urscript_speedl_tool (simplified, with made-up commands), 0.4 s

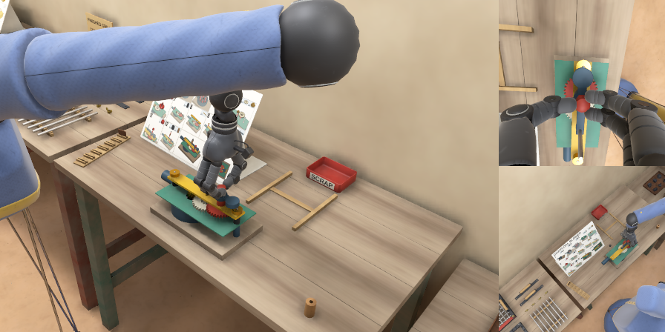R -42 751 998, -3 100 -3, -66 -4 -75, 11, tips 0 -19 158, 15 14 160, -15 15 161. Base. Camera 889, 2 56 83, 100 -4 0

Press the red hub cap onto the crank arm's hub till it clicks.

speedl(in_tool([0.001, 0.000, 0.009, 0.00, 0.00, 0.00]), a=5)
rq_move(255)
set_thumb([0.000, 0.000, 0.000])
set_index([0.000, 0.000, 0.000])
set_middle([0.000, 0.000, 0.000])
set_base([0.000, 0.000, 0.000])
